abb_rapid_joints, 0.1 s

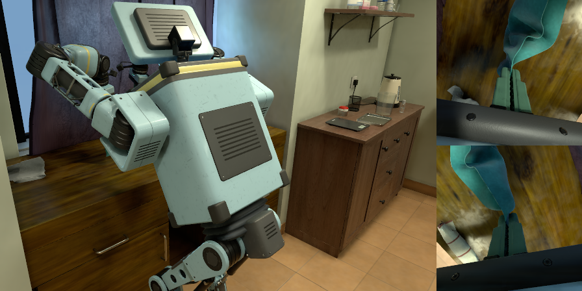R joints 143 27 -97 91 99 -84 -14, 574 -106 1039, 24 6 -97, 95 -22 22, 2. L joints 151 19 -114 88 112 -65 -21, 578 51 1012, 23 -16 -96, -97 -13 -21, 2. Torso joints 366. Base. Camera -731 745 1399, 63 -69 -36, -73 -69 4
T_ROB_R: MoveAbsJ [142.6,27.1,-96.9,90.6,99.1,-84.2,-14.3], vmax, fine, tool0;
T_ROB_R: g_MoveTo 1.9;
T_ROB_L: MoveAbsJ [150.7,19.3,-113.8,88.2,112.1,-65.1,-21.1], vmax, fine, tool0;
T_ROB_L: g_MoveTo 1.9;
Set_torso [365.8];
Set_base [0.0,0.0,0.0];

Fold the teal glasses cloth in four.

T_ROB_R: MoveAbsJ [141.7,24.5,-96.9,87.3,99.8,-86.3,-21.4], vmax, fine, tool0;
T_ROB_R: g_MoveTo 0.0;
T_ROB_L: MoveAbsJ [151.2,17.3,-113.7,84.8,113.2,-71.0,-26.0], vmax, fine, tool0;
T_ROB_L: g_MoveTo 0.3;
Set_base [0.0,0.1,0.0];
